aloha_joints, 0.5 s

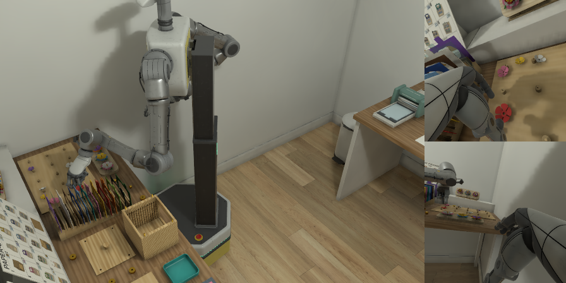R joints -55 37 -25 134 106 -6 -76, 162 -140 58, 32 54 -78, 87 16 47, 104, tips 9 -10 133, 25 112 135, 6 113 135, -11 113 131. L joints -5 25 -23 113 -16 -95 93, 452 374 40, 7 -5 -100, -39 -92 2, 28, tips 15 -20 122, 17 -81 124, 7 -47 80, -11 -43 71. Torso joints 868. Base. Camera -226 1709 1349, 3 -79 -62, -100 -4 0
[-0.090, 0.433, -0.405, 1.967, -0.272, -1.661, 1.622, 0.27, 0.015, -0.020, 0.122, 0.017, -0.081, 0.124, 0.007, -0.047, 0.080, -0.011, -0.043, 0.071, -0.957, 0.642, -0.442, 2.337, 1.846, -0.098, -1.332, 1.00, 0.009, -0.010, 0.133, 0.025, 0.112, 0.135, 0.006, 0.113, 0.135, -0.011, 0.113, 0.131, 0.868, 0.000, 0.000, 0.000]

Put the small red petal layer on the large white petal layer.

[-0.092, 0.423, -0.407, 1.925, -0.280, -1.629, 1.639, 0.27, 0.015, -0.020, 0.122, 0.017, -0.081, 0.124, 0.007, -0.047, 0.080, -0.011, -0.044, 0.071, -0.957, 0.643, -0.443, 2.337, 1.846, -0.097, -1.332, 1.00, 0.009, -0.010, 0.133, 0.025, 0.112, 0.135, 0.007, 0.113, 0.135, -0.011, 0.113, 0.131, 0.868, 0.000, 0.000, 0.000]
